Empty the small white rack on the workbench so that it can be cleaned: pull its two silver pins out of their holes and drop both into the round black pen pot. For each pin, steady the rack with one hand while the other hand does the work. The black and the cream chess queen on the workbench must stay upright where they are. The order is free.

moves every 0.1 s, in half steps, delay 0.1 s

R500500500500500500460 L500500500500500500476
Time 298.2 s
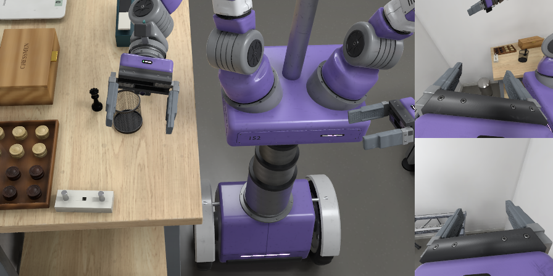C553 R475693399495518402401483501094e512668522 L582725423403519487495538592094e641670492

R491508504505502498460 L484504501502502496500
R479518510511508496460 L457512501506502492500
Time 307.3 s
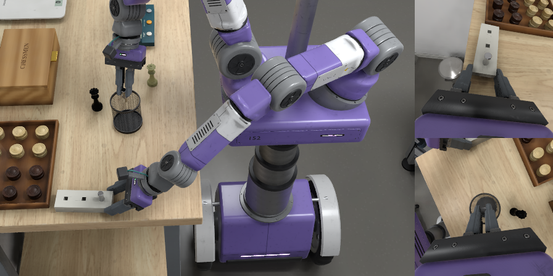C553 R453783493492590457402500519012e498668503 L447808427426567501501500600049e546730458

R501526503502500501516
R500514500
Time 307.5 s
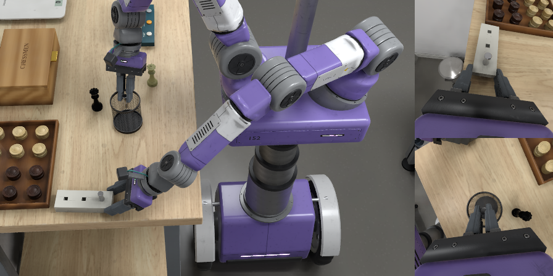C553 R453788493492590458402500519012e492670501 L447808427426567501501500600049e546730458

hold
hold
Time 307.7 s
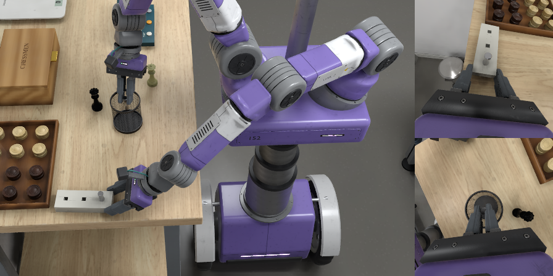C553 R453789493492590458402500519012e491671501 L447808427426567501501500600049e546730458

hold
hold
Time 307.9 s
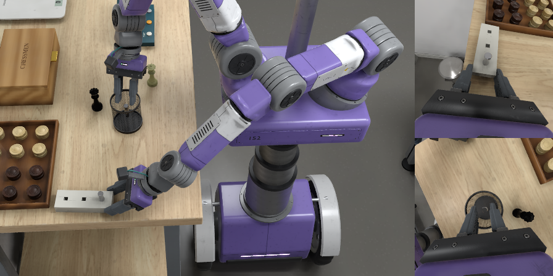C553 R453789493492590458402500519028e490671501 L447808427426567501501500600049e546730458

hold
hold
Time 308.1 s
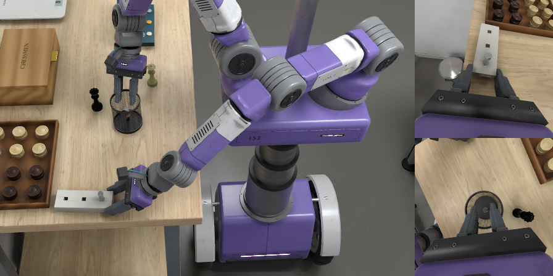C553 R453789493492590458402500519028e491671501 L447808427426567501501500600049e546730458

R500472500
R500446496
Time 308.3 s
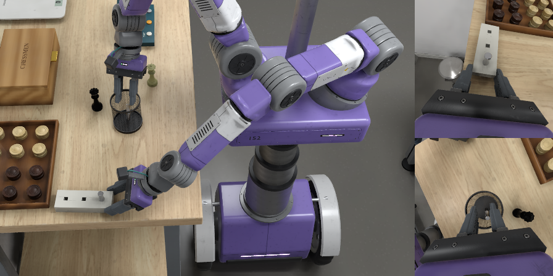C553 R453789493492590458402500519028e491671501 L447808427426567501501500600049e546730458

R496442471500498500500
R490456444498494499500
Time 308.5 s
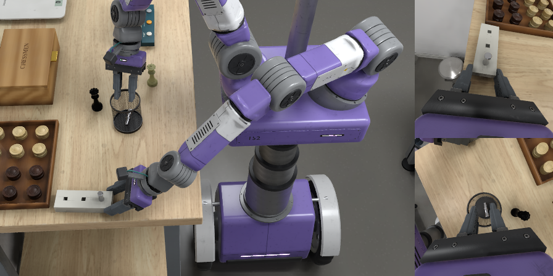C553 R453784493492590458402500519028e497668503 L447808427426567501501500600049e546730458

R484476420498494499500
R483490409500494500500
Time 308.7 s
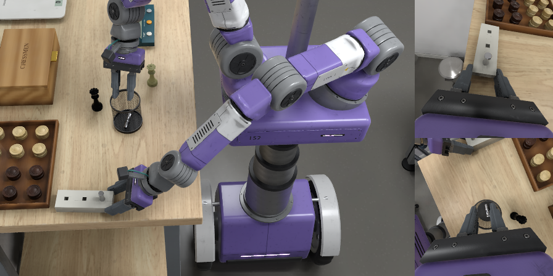C553 R452779487493590458402500517028e502667504 L447808427426567501501500600049e546730458

R484500403500494500500
R484506403
